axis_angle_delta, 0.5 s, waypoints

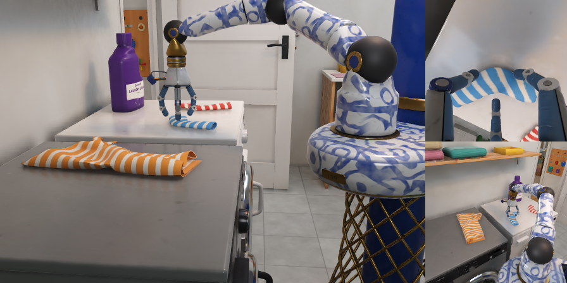R 224 -561 894, 0 0 -100, -55 -83 0, 70, tips 0 -43 147, 38 22 147, -38 21 146. Camera 962 535 1181, -60 -75 -28, -78 63 -1

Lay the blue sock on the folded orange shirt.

position: -0.3 0.0 -2.8; gripper: 5.3; thumb: 0.0 1.0 0.0; index: -0.9 -0.5 0.0; middle: 0.7 -0.4 0.0
